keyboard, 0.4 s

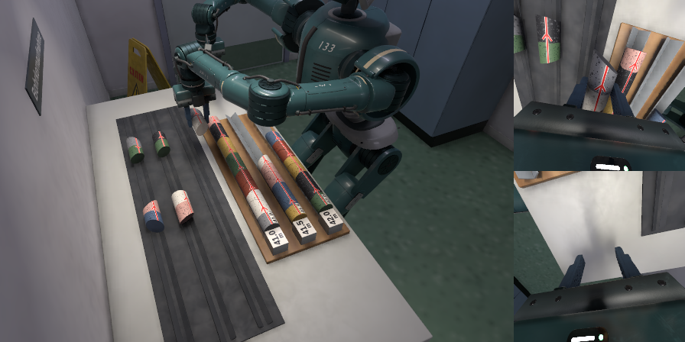R -173 625 1140, -1 100 -1, -92 -1 -40, 56. L -182 627 864, -2 100 0, 92 1 39, 41. Base. Camera 732, -1 70 72, 100 1 0

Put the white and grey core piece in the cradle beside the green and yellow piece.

L> d83 r2 s33 x10
